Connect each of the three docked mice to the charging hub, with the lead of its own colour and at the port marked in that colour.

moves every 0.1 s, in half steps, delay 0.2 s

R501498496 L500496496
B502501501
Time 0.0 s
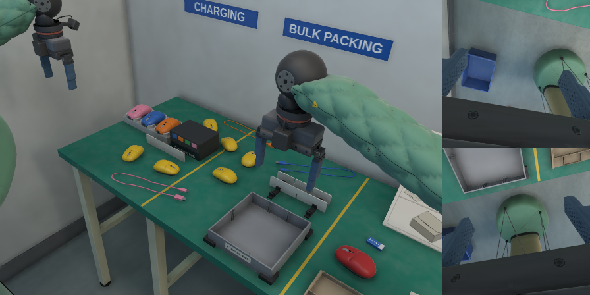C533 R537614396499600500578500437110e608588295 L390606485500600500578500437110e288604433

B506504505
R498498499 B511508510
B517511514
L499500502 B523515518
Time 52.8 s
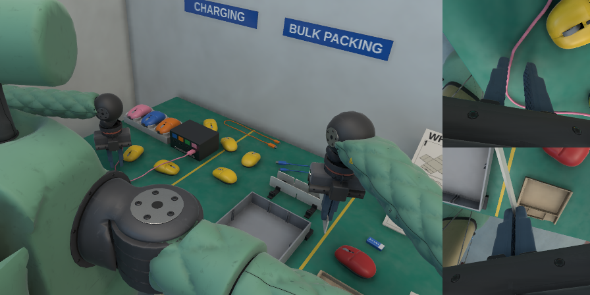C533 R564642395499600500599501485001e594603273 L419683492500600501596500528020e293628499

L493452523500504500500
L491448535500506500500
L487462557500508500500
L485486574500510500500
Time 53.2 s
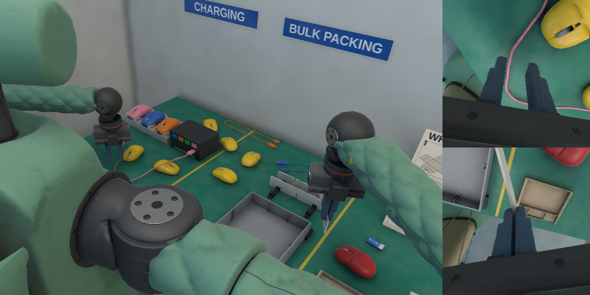C533 R564642395499600500599501485001e594603273 L418676496500600501596500527025e292624499

L486498584500510500500e496490499
L487500585500510500503
L488500583501508498500
L490502584501508498500
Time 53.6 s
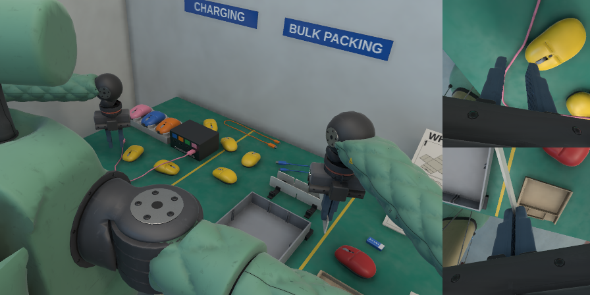C533 R564642395499600500599501485001e594602273 L416673511500600500598500520025e290621498

L490500577502506501496
L492500572502506501500
L493502557
L493502542
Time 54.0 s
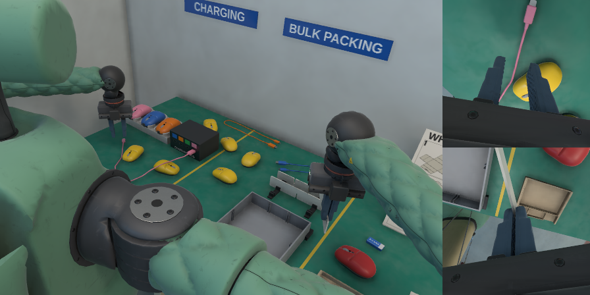C533 R564642395499600500599501485001e594602272 L414674528500600500599500515024e292622499

L494500521500502500500
hold
hold
L498498499
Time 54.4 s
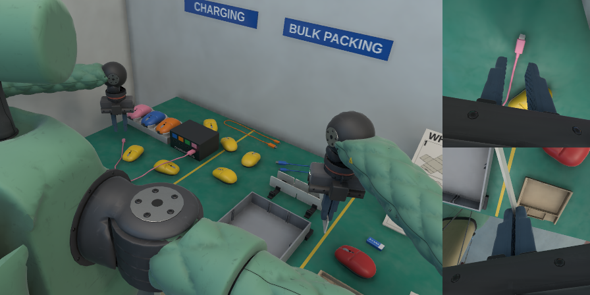C533 R564642395499600500599501485001e594602272 L413674536500600500599500513024e292622500

hold
L500504500e505498504
L500510500
L501518503
L500526504503500499500
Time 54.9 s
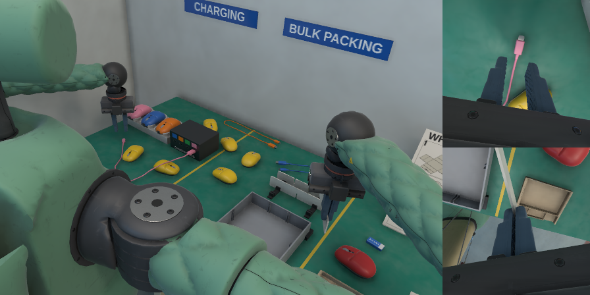C533 R564642395499600500599501485001e594602272 L414675536500600500599500513024e293622500

L500530504
L500530500
L500530500
L498532499
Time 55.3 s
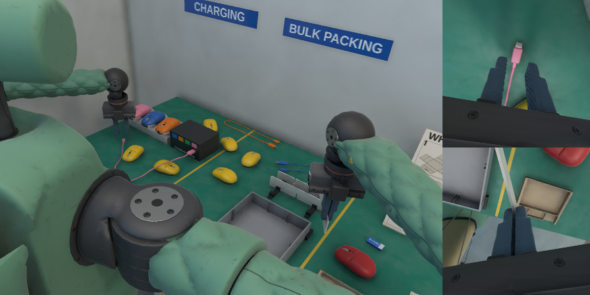C533 R564642395499600500599501485001e594602272 L414681537500600501599500513024e293624500

L498526499
L499518497
hold
hold
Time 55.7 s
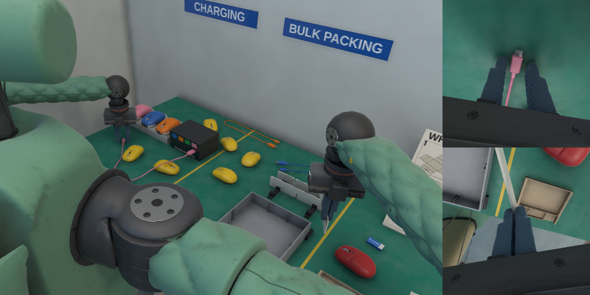C533 R564642395499600500599501485001e594602272 L414687537500600501599500513024e294627500

hold
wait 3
L496500499
hold
hold
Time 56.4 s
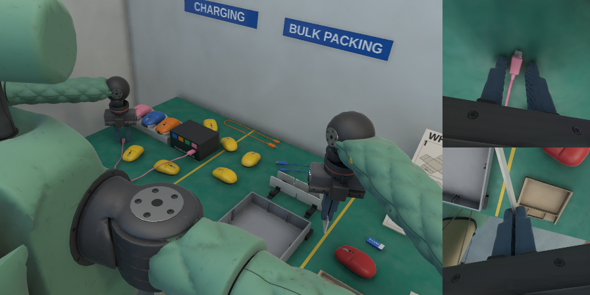C533 R564642395499600500599501485001e594602272 L414688537500600501599500513024e294627499

hold
L498500499
hold
L498498499
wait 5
L496498499500500500476
hold
L498498499
hold
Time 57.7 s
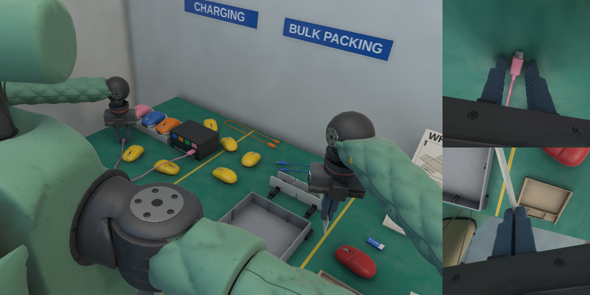C533 R564642395499600500599501485001e594602272 L414688537500600501599500513016e293627499

hold
hold
L497488503501502498500
L495476507501506498500
L494462511500510500500
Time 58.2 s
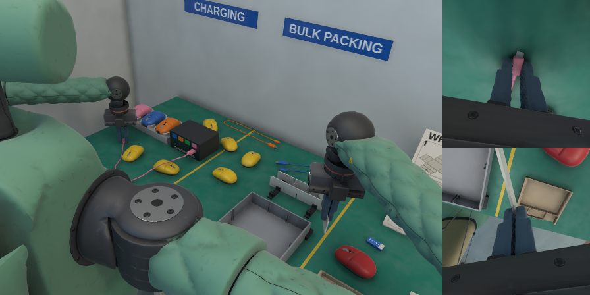C533 R564642395499600500599501485001e594602272 L414687537500600501599500512011e293627499

L493456512500514500500
L490458520498520499500
L489468524498524499500
L489478528500528500500
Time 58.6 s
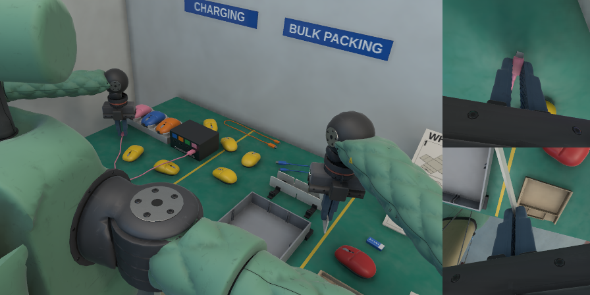C533 R564642395499600500599501485001e594602272 L413680539501600501600499504011e293625500

L489486528502532501500
L489492530502532501500
L489494528500532500500
L490494526500532500500
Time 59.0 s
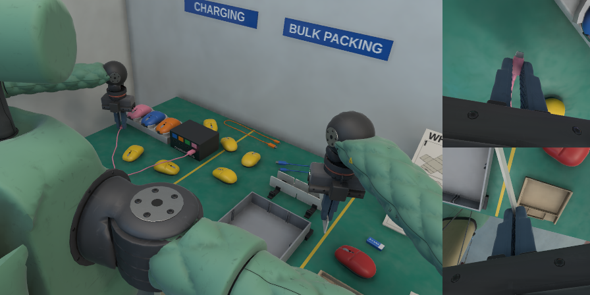C533 R564642395499600500599501485001e594602272 L411677546501600501598499481011e293622500

L491494524500532500500e508492507
L492496522500532500500
L492496522500532500500
L492496521500530500500
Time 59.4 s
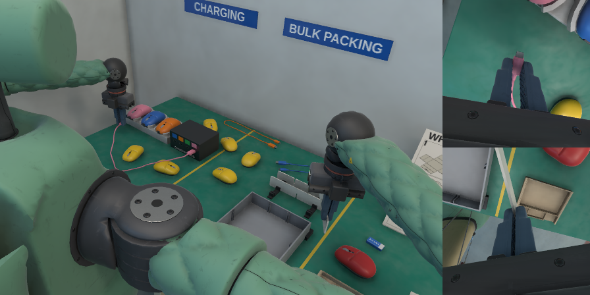C533 R564642395499600500599501485001e594603272 L410676552501600500591499459011e294621501

L493498519503528499500
L495498513503522499500
L497498507500516500500
L497496503500508500500
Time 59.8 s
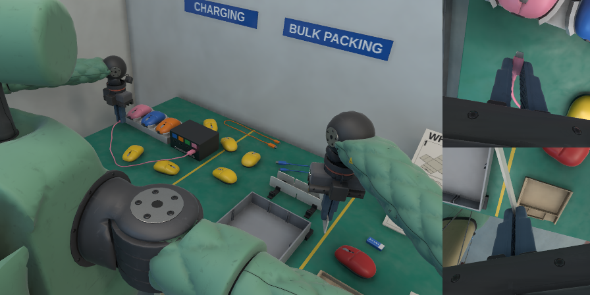C533 R564642395499600500599501485001e594603272 L409676556501600501581500442011e294621501

hold
L498498499
hold
hold
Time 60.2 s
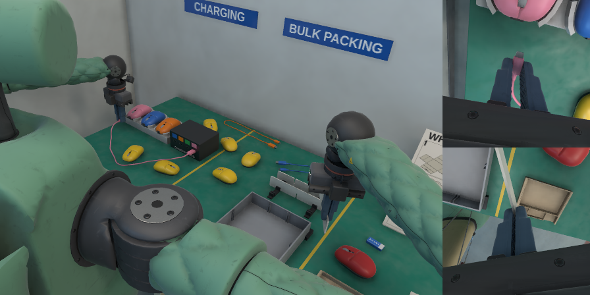C533 R564642395499600500599501485001e594603272 L409676556501600501579500439011e294621501

hold
L499500502
L500502506500502500500
L500504513
L502504518
L502506518
